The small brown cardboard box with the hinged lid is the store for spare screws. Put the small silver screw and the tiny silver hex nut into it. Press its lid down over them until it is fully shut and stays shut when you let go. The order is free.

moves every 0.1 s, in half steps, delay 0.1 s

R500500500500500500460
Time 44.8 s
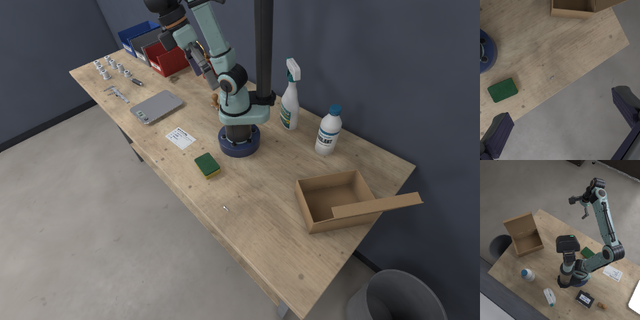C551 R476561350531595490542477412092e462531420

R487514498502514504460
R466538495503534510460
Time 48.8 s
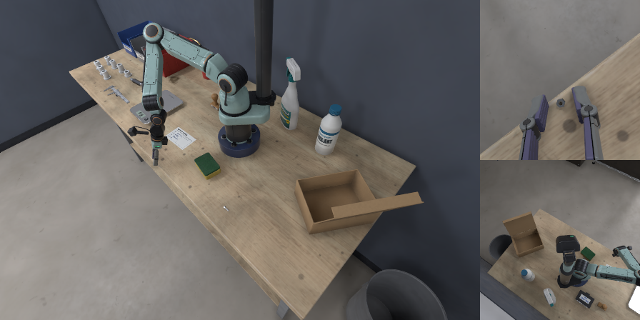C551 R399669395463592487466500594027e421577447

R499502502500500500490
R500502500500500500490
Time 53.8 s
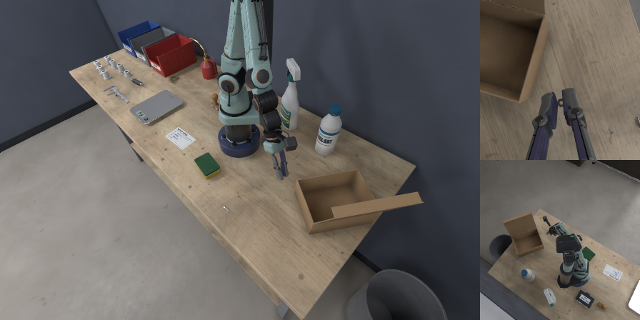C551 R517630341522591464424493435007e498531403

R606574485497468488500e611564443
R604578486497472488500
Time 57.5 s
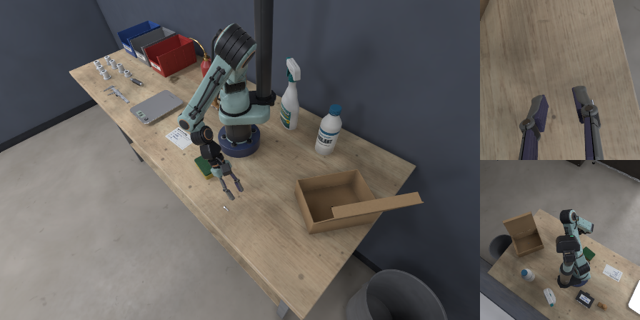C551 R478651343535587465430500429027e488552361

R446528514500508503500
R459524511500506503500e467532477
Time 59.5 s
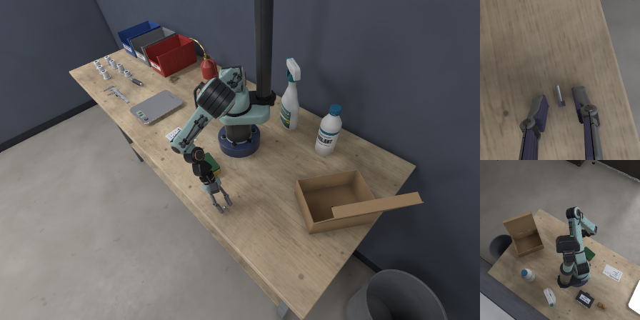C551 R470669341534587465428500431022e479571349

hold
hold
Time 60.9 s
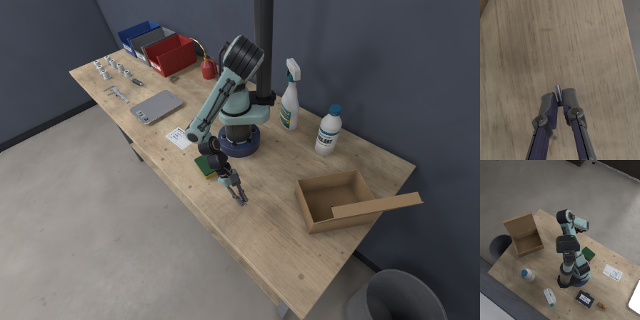C551 R487655337537587467433500426007e494556359

R552480492
R525490497
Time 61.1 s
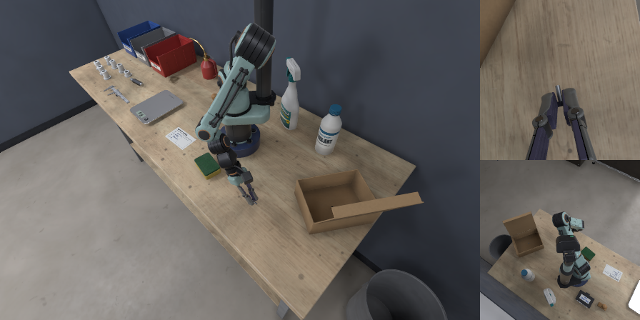C551 R494652336538587468436500423007e500553363

R506498499
hold
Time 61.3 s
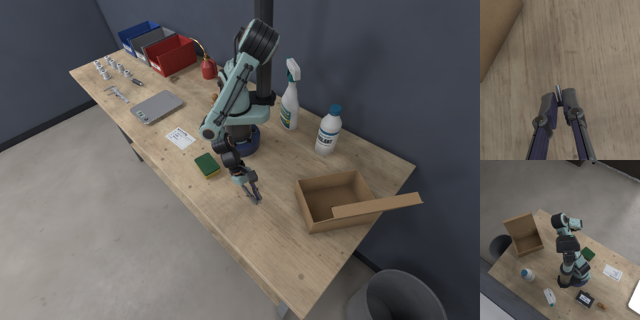C551 R496651336539587468436500423007e502551365

hold
R535490497500494497500
R573480490500490497500
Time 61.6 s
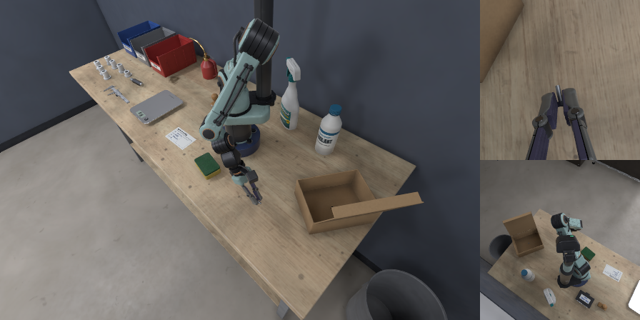C551 R496651336539587468436500423007e501551365

R608472487498486496500
R620472488497484498500
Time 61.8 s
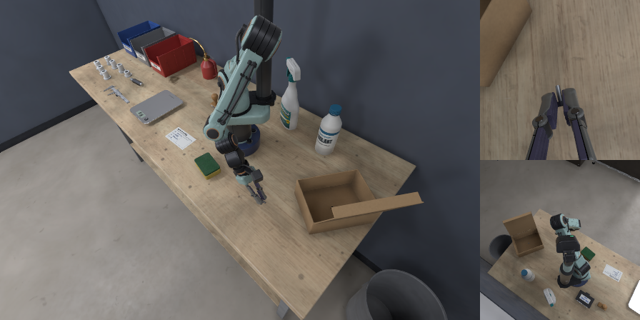C551 R502650336540586470439501421007e504550368

R628474490496484495500e554486554
R633480490498484496500
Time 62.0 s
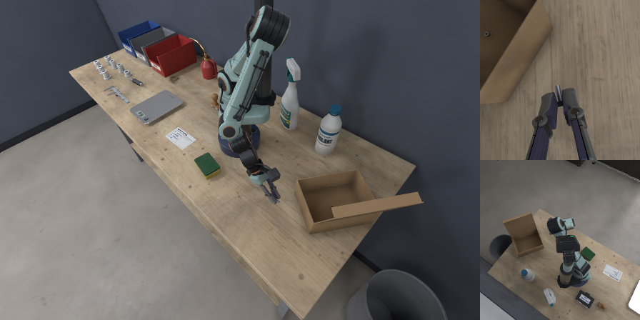C551 R512647334543586471442501418007e508548373

R633494493498486496500
R631512499497486498500
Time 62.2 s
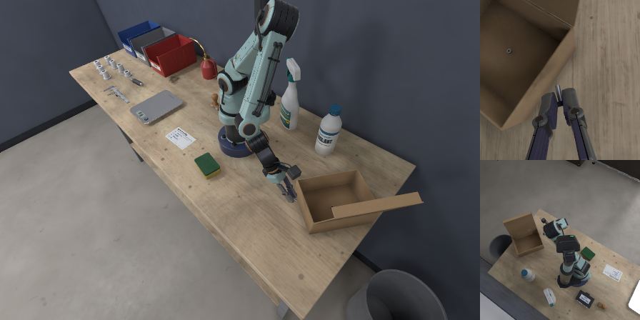C551 R524645333545585472447501415007e514547377

R623536503498488499500
R614554506498488499500e569552505
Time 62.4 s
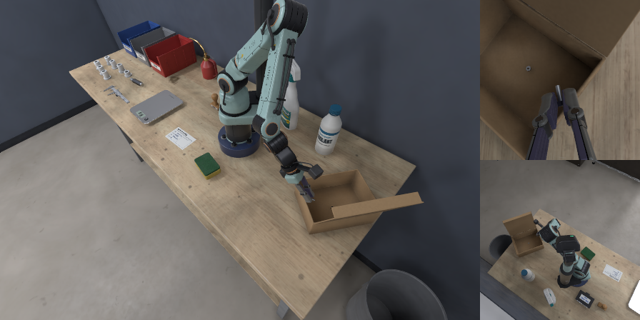C551 R536646333547584474451501413007e518548380

R592566505
R572572504499494502500
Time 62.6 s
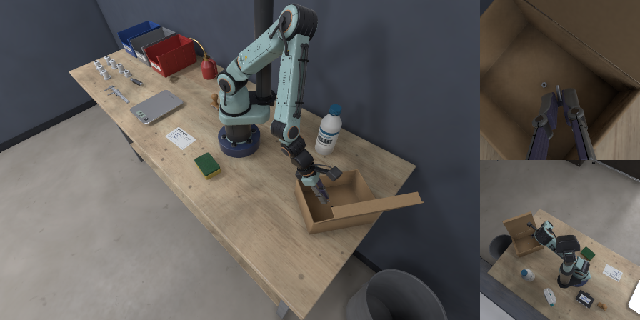C551 R547650334548584476454501411007e524552380

R549570502499496502500
R534564501
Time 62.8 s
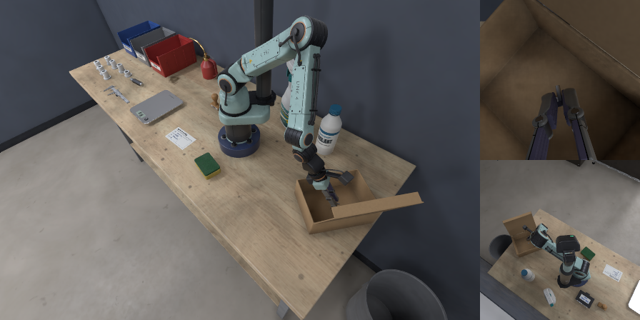C551 R554656334548584476456500410007e530558380

R517552501
R507538500500500500520
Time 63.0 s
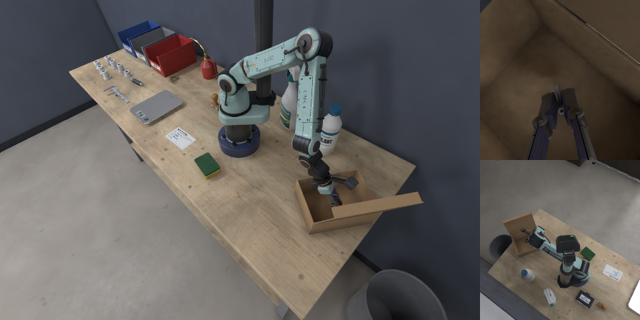C551 R558662334548584477457500410007e533563378

R500522500
hold
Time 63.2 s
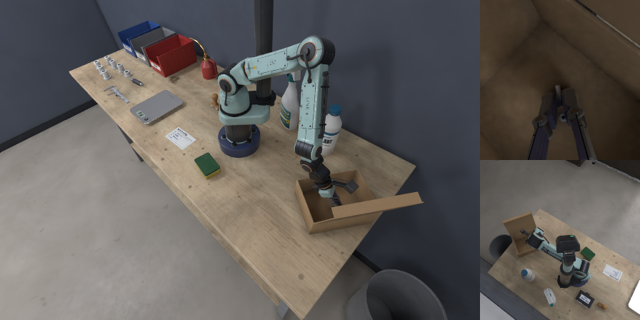C551 R559666334548584477457500410009e534566377

R500502500
hold
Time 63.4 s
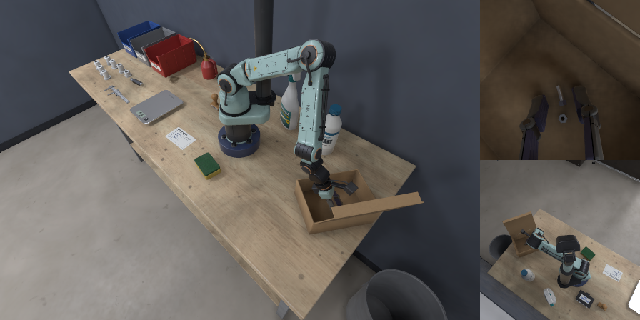C551 R559668334548584477457500410027e534567377

hold
R500470497500498500500
R498440493e482458517
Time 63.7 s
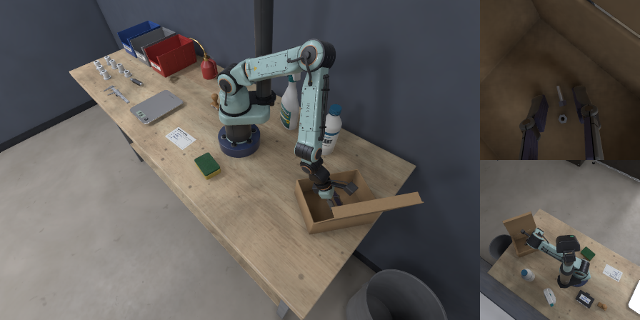C551 R559668334548584477457500410027e534567377

R495408486500494500500e469438524
R496392482498492499473e461432525
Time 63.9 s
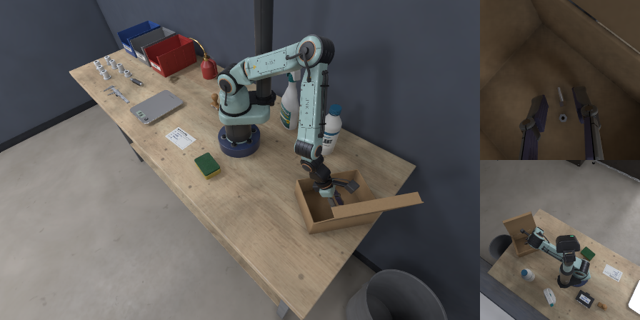C551 R559663334549584477457500410027e533564378

R497380478500490497500e451430525
R497376475500490497500e448434526
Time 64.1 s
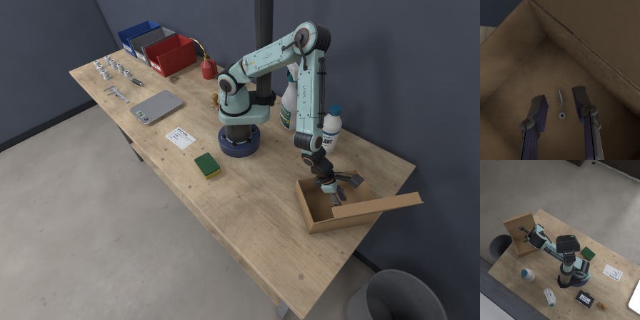C551 R558654332549584478459500409027e530558380

R494376475498488499500e446440524
R490376477497488498500e446446524
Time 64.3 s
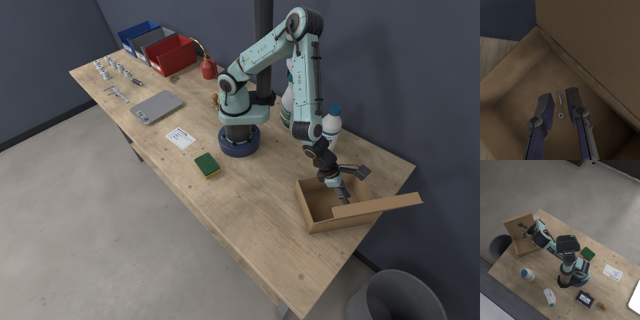C551 R558642330551584479462500407006e525551383

R489378474497488498500e449454521
R485380466495490496500e453466512
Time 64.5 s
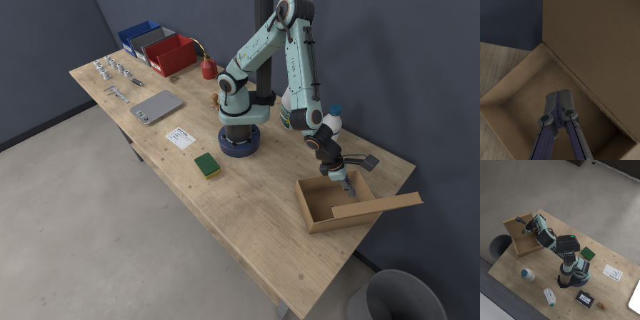C551 R557631328552583480466499406000e520546385

R487390448494492498500
R488406426492496497500
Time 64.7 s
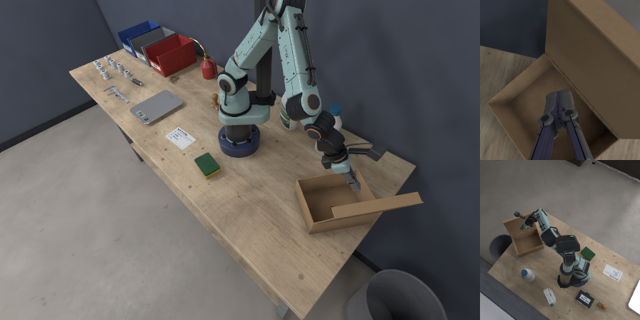C551 R556620325553583481469498405000e515543386

R501442403494498501500
R514478392498502503500
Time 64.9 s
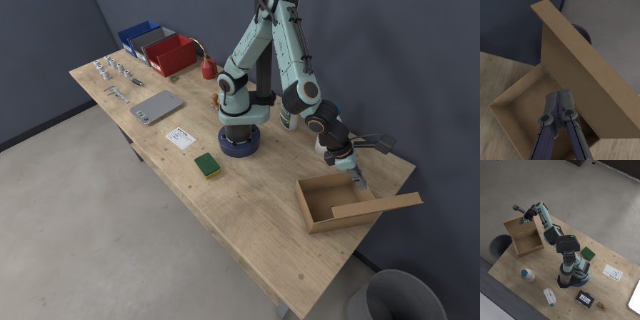C551 R555611319554582480471496404000e513542385

R530514395501504508500e498570403
R536538407506506509500e491580403
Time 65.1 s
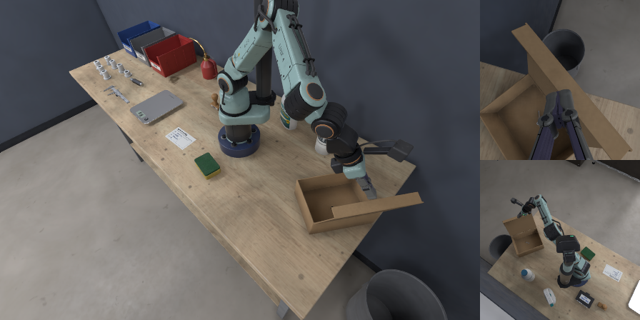C551 R556608310553582479471495404000e512546378

R537554428508506509500e489580416
R533562453511506508500e495574434
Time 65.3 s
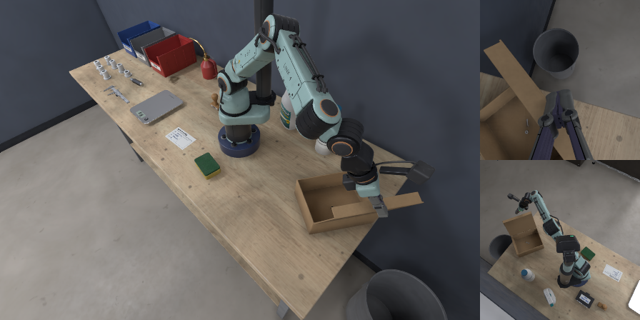C551 R559610301550584480470495405000e512553369

R528560476510506507500e503558457
R521552489508504506500e505542474
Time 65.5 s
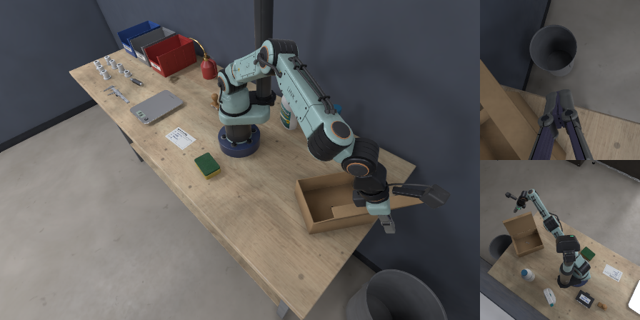C551 R562616296547586482468497405000e511560362

R511532496e502522487
R506516499
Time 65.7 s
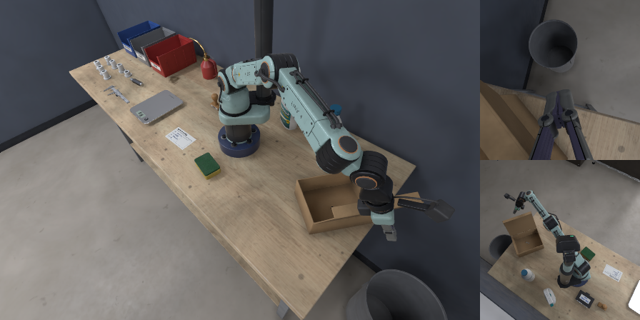C551 R564621294545588484467499406000e511565359

hold
hold
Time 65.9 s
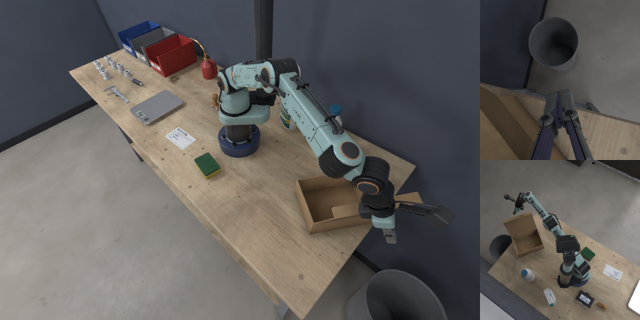C551 R565623294545588484466500406000e512566358

hold
R498494526
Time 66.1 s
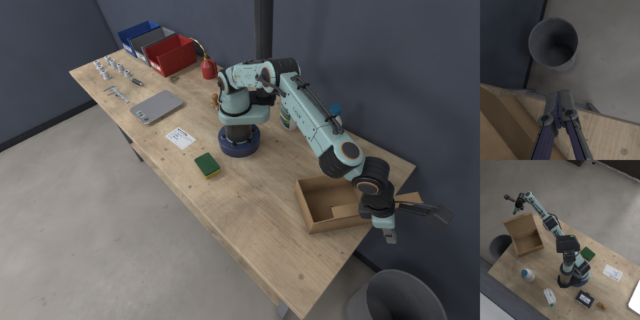C551 R565623294545588484466500406000e512566358

R492490554e495434546
R489478584e484406568
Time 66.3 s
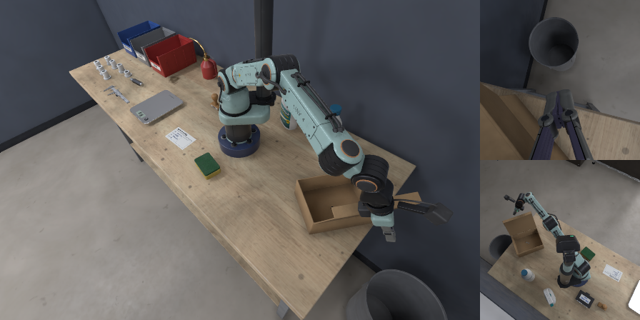C551 R565622297545588484467500406000e512565359

R485472599e474404578
R485474609
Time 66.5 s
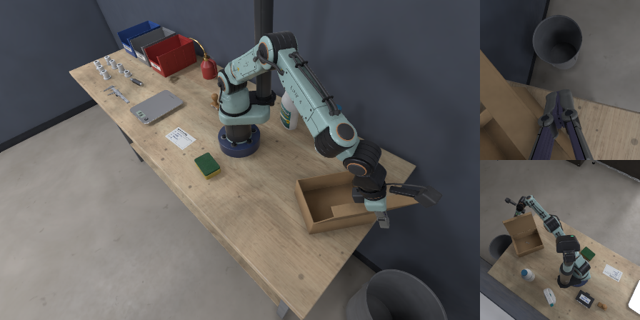C551 R563620304545588484466500406000e511556365

R481486611500502500500
R481504611501504498500
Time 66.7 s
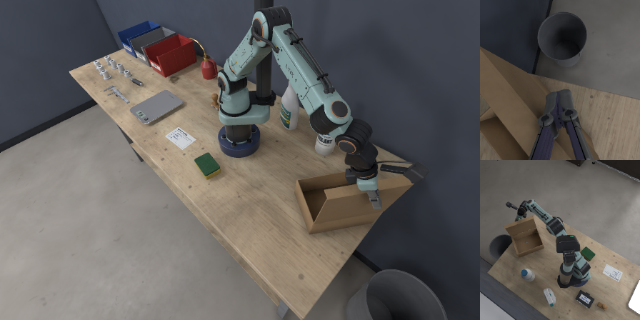C551 R562618314545588483466500406000e508548373

R482520609500504497500
R483536608500504497500
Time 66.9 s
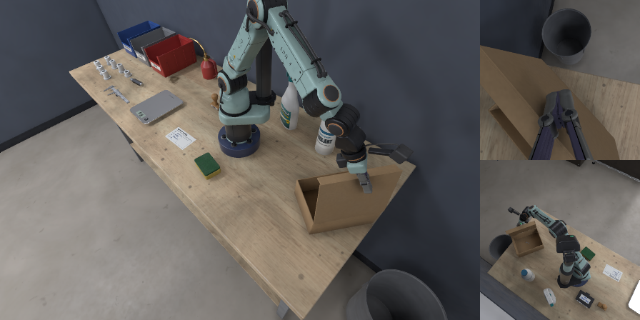C551 R560618324546587483465500406000e506542380

R485550602500504497500
R487564593500504497500
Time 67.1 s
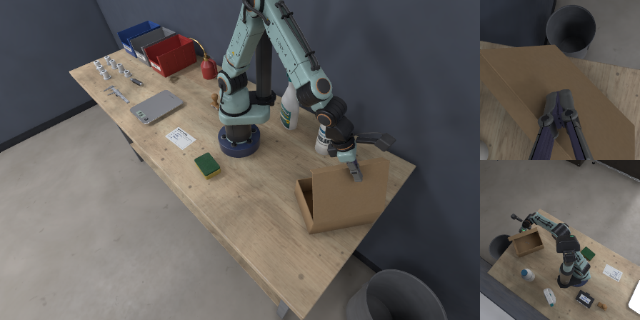C551 R559622334546587482464499407000e505538386

R488576582
R491586568500502497500
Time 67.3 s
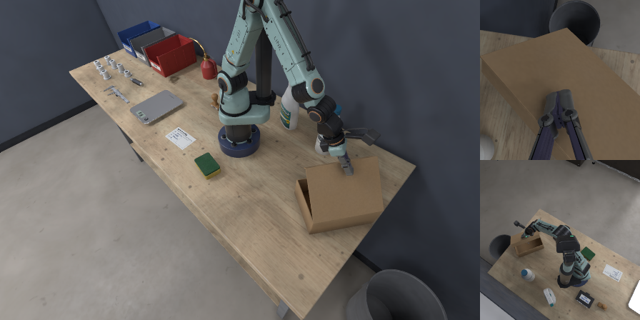C551 R557628342547586481463500407000e504537389

R493590552
R493584535
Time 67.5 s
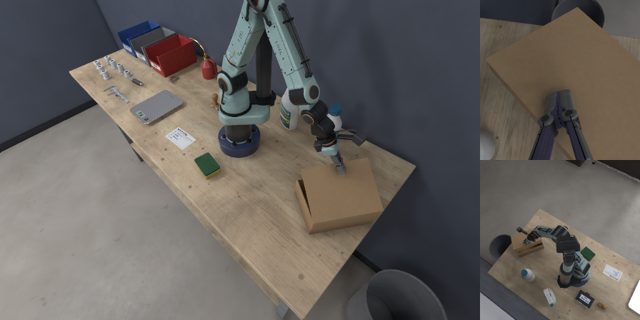C551 R557636348548586480462500407000e506537389

R494572521
R496556512
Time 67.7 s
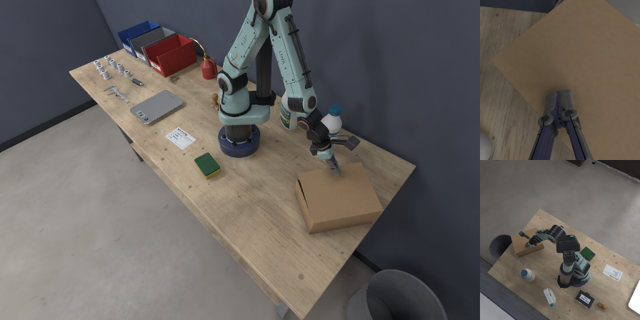C551 R556643351548586480462500408000e510540386

R498540506
R499522502
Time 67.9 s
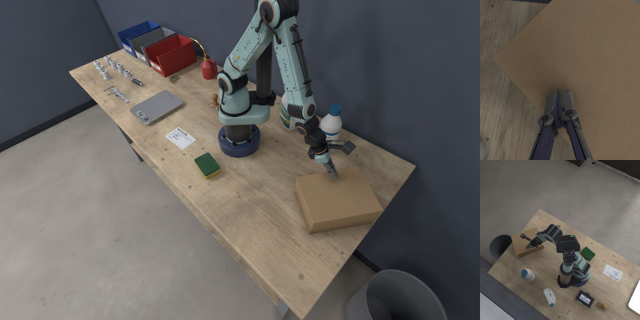C551 R556648352548586480462500407000e512543383

hold
hold
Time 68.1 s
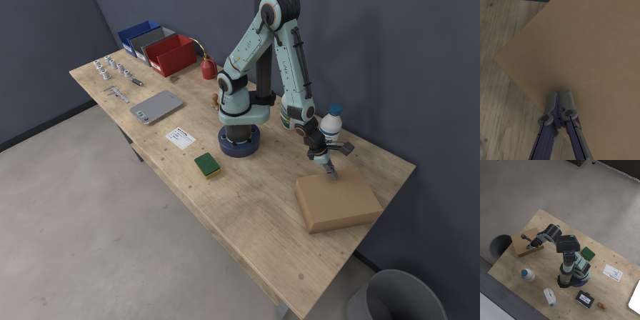C551 R556649352548585480462500408000e513544382

R497490500
R494466501500500503540
R488438503502500501540
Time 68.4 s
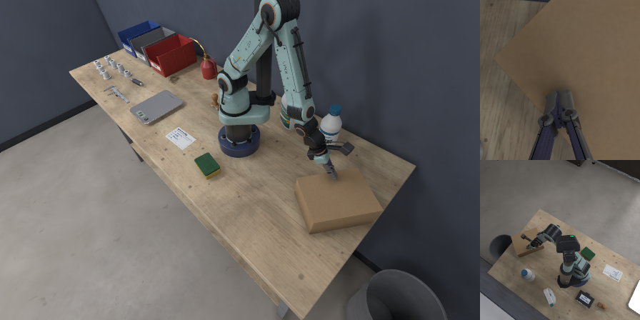C551 R556648352548585480462500407000e513544382

R482422507500500500540
R474420511500500500540
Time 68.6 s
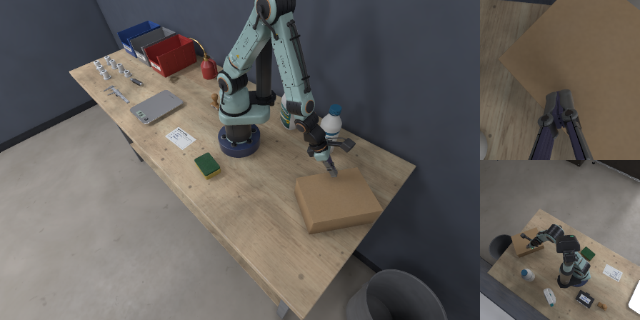C551 R555644352548586480462500407001e510541385

R469428514500500500540
R468440513500500500540
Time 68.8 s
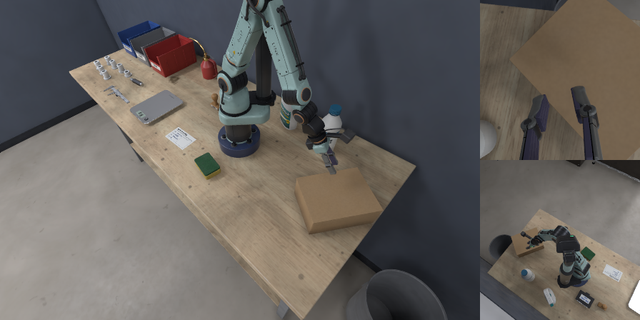C551 R553636353548586480462500407035e504536390

R472454511500500500540
R484472505500500500529
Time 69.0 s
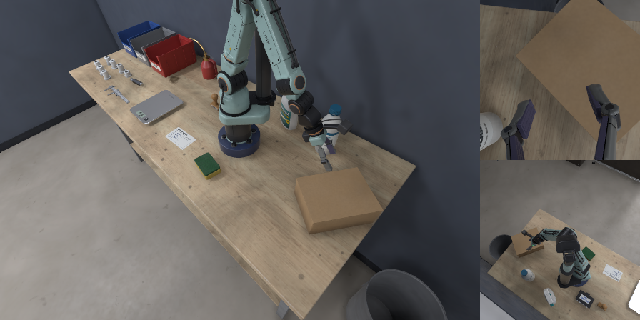C551 R550630355548586480462500408063e499533395

R493488502
hold
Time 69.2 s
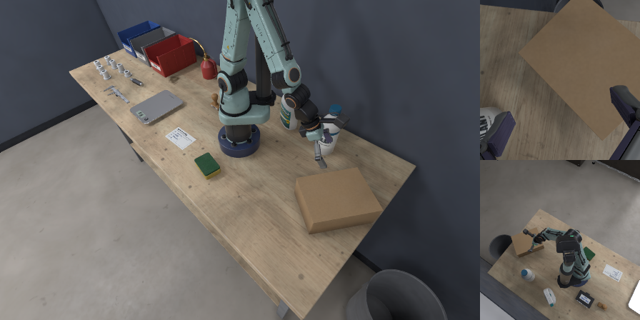C551 R548627355548585480462500408092e496532398

hold
hold
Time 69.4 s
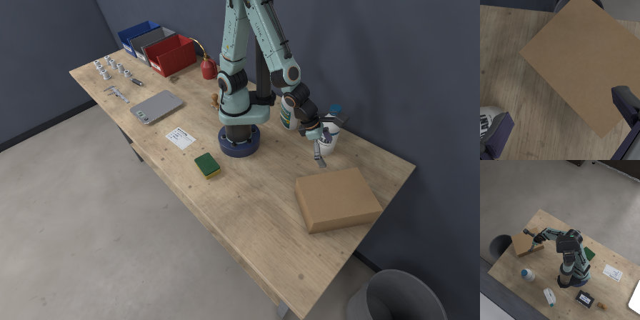C551 R547627355548586480462500408092e496531398

hold
hold
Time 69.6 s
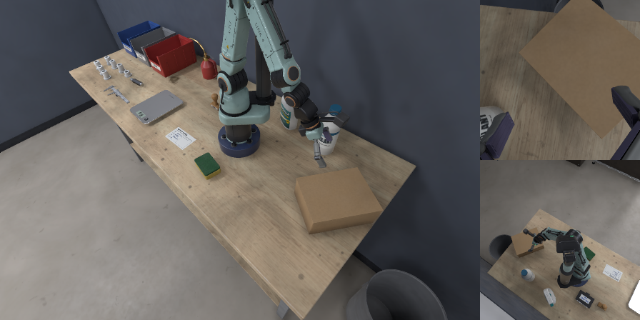C551 R547627355548586480462500408092e496531398

hold
hold
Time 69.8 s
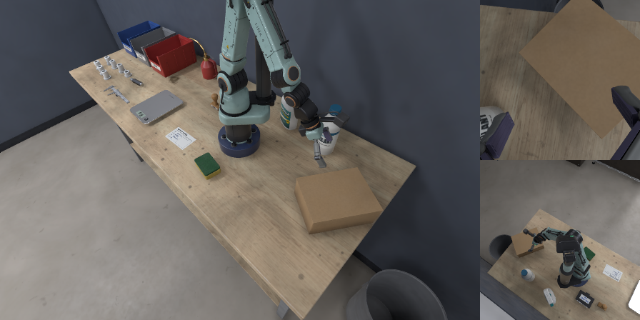C551 R547627355548586480462500408092e496531398

hold
hold
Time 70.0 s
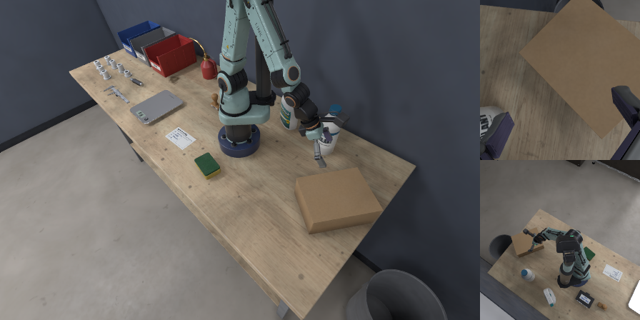C551 R547627355548586480462500408092e496531398

hold
hold
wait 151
done
